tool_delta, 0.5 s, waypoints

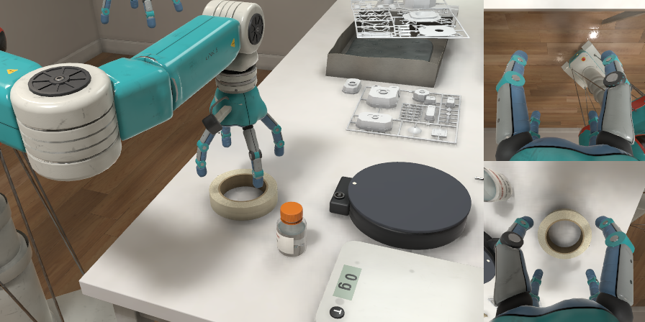R -25 438 708, 0 100 0, -38 0 93, 116, tips 0 -65 124, 65 0 124, 0 65 124, -65 0 124. L -210 287 1025, 0 100 0, 38 0 -93, 126, tips 0 73 123, 73 0 123, 0 -73 123, -73 0 123. Camera 518, -3 53 85, 100 5 0

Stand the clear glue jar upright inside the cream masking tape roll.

R495462464500500500472t500513499i485500499m500486499r514500499 L500500500500500500500
